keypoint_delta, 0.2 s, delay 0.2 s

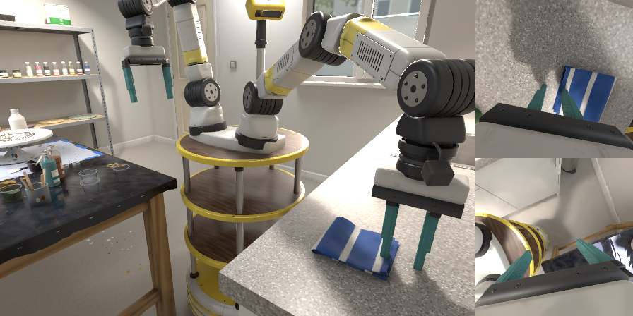R -261 98 866, 12 98 -13, -73 0 -68, 108. L 263 296 372, 0 100 0, -80 0 60, 36. Camera 1224, 0 33 94, 100 1 0

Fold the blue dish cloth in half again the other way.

R500500500 L499493501496499502503499496
